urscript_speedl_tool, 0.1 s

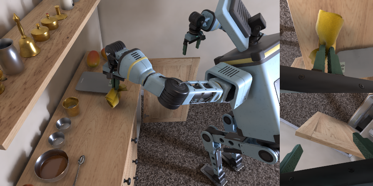R 327 807 1206, 0 100 0, -79 0 -61, 110. L -122 744 793, -8 100 -2, -90 -7 44, 7. Camera 1687, 0 71 71, 100 0 0

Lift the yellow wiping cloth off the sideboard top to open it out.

speedl(in_tool([0.000, 0.000, 0.000, 0.00, 0.00, 0.00]), a=5) # right
rq_move(0) # right
speedl(in_tool([-0.024, -0.007, 0.005, -0.03, 0.05, 0.48]), a=5) # left
rq_move(247) # left
